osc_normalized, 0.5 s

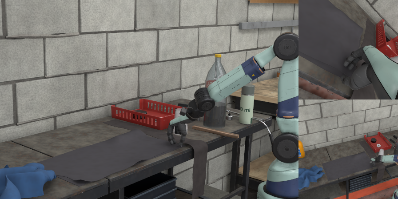R 429 -203 923, 2 -2 -100, 71 -71 3, 23, tips 15 28 124, 24 67 126, 6 65 125, -10 40 66, -21 39 59. Camera 687 1647 1524, -7 -97 -22, -100 7 2

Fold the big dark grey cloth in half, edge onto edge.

[0.102, 0.158, 0.150, -0.095, -0.113, 0.103, 0.55, 0.000, 0.000, 0.000, 0.001, -0.007, 0.000, 0.000, 0.000, 0.000, 0.000, 0.000, 0.000, 0.000, 0.000, 0.000]
